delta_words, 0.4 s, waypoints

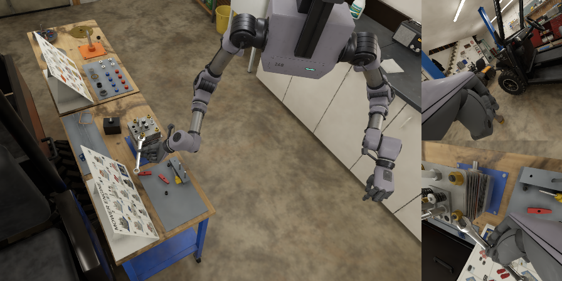R -224 1099 778, -99 7 -10, 6 99 14, 0, tips 16 42 123, 21 52 124, 5 50 124, -12 43 55, -28 40 51. L 706 986 529, -18 94 -30, 21 34 92, 0, tips 21 -44 80, 20 -47 125, 5 -44 74, -11 -40 66, -27 -37 60. Base. Camera 1256, 7 78 62, 100 -9 0

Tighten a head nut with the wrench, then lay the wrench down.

R right 1 up 2 away 1 ccw 1 tipright 4t501507497i500495498m500496498r500500500l500500500 L right 0t500499500i500500500m500500500r500500500l500500500 B500500500
